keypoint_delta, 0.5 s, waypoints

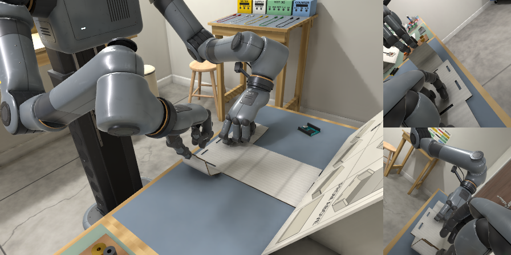R -25 331 471, 16 97 19, 63 -25 73, 19, tips 16 26 123, 25 61 124, 6 61 124, -13 42 59. L 92 416 604, 1 100 0, 66 -1 75, 27, tips 18 -17 107, 27 -76 109, 6 -44 75, -13 -40 67. Base. Camera 418, -4 52 85, 100 8 0

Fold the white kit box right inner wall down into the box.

R457542450541488547550451556t500497500i501510500m500510501r500498507 L500506500503499505498500498t500500500i500496502m500500500r500500500 B500500500
